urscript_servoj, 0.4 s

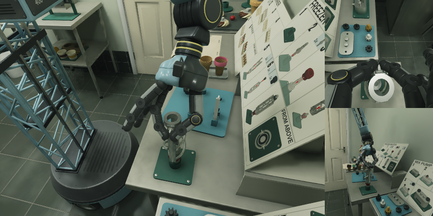R joints 24 53 7 106 106 -51 55, 606 -383 216, -19 -65 -74, -98 21 7, 0, tips 0 -13 175, 30 95 177, 0 9 178, -30 95 176. Torso joints 741. Camera 655 -671 588, -15 69 -71, 99 13 -8
servoj([0.4246, 0.9183, 0.1233, 1.8468, 1.8458, -0.8837, 0.9539])
rq_move(255)
set_thumb([0.000, -0.013, 0.175])
set_index([0.030, 0.095, 0.177])
set_middle([0.000, 0.009, 0.178])
set_ring([-0.030, 0.095, 0.176])
set_torso([0.741])

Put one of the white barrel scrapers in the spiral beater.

rq_move(223)
set_thumb([0.000, -0.024, 0.175])
set_index([0.030, 0.114, 0.165])
set_middle([0.000, 0.019, 0.177])
set_ring([-0.030, 0.115, 0.165])
